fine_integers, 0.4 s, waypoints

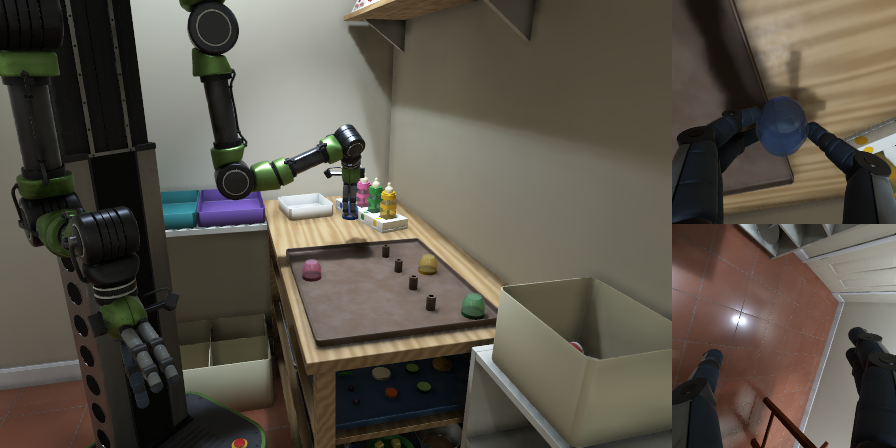R 471 -320 907, 66 -17 -73, 71 -18 68, 126, tips 0 -75 146, 12 74 147, -12 74 147. L 283 561 926, 0 0 -100, -42 91 0, 44, tips 0 30 145, 12 -31 147, -12 -30 147. Base. Camera 994 -642 1350, -51 80 -32, 84 54 0
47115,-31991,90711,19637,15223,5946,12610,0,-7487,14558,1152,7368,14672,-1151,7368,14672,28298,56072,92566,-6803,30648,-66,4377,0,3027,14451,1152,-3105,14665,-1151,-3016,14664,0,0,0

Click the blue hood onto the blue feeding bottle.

47104,-31949,90738,19629,15219,5937,12610,0,-7483,14560,1152,7360,14675,-1151,7360,14675,19466,69136,98797,-11942,29055,2,2931,0,1583,14048,1152,-1807,14368,-1152,-1832,14436,3,-9,-4
